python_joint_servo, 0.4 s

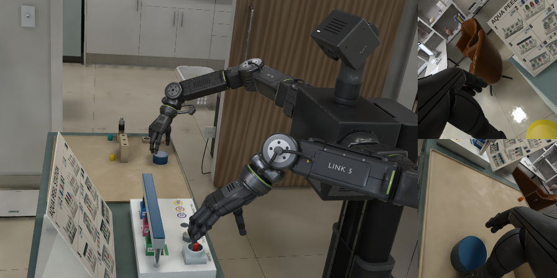R joints 95 84 -120 70 141 -57 -86, 430 -533 63, 0 0 -100, 64 76 0, 78, tips 13 -6 105, 20 85 105, 6 84 106, -8 33 56, -18 33 50. L joints -3 105 15 123 86 -62 42, 453 343 290, 0 0 -100, -100 0 0, 81, tips 13 10 103, 18 -89 104, 3 -90 105, -11 -90 102, -24 -88 86. Torso joints 785. Base. Camera 709 1143 836, -24 -89 -39, -97 21 11
right.servo_j([1.652, 1.472, -2.102, 1.229, 2.456, -0.992, -1.508])
right.gripper.move(0.078)
right.move_thumb(0.013, -0.006, 0.105)
right.move_index(0.020, 0.085, 0.105)
right.move_middle(0.006, 0.084, 0.106)
right.move_ring(-0.008, 0.033, 0.056)
right.move_little(-0.018, 0.033, 0.050)
left.servo_j([-0.047, 1.841, 0.255, 2.152, 1.497, -1.078, 0.728])
left.gripper.move(0.081)
left.move_thumb(0.013, 0.010, 0.103)
left.move_index(0.018, -0.089, 0.104)
left.move_middle(0.003, -0.090, 0.105)
left.move_ring(-0.011, -0.090, 0.102)
left.move_little(-0.024, -0.088, 0.086)
torso.move(0.785)
base.move(0.000, 0.000, 0.000)

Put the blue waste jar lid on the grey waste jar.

right.servo_j([1.654, 1.474, -2.101, 1.240, 2.450, -0.986, -1.499])
right.move_little(-0.018, 0.033, 0.049)
